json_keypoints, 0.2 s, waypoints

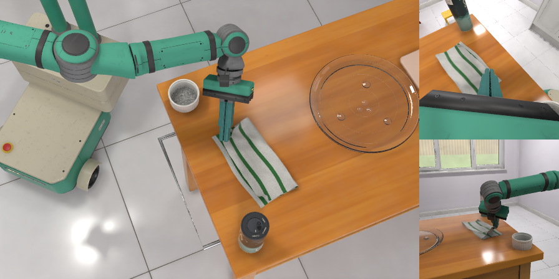R -55 804 49, 63 20 -75, 11 -98 -18, 2. Camera 514 1007 1504, -35 -15 -93, -39 92 0
{"arm": {"points": [-130.0, 779.7, 139.5, -55.9, 814.6, 51.1, -53.6, 793.4, 47.3]}}

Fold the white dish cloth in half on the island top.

{"arm": {"points": [-125.7, 775.0, 131.5, -51.6, 809.1, 43.0, -49.5, 789.5, 39.5]}}
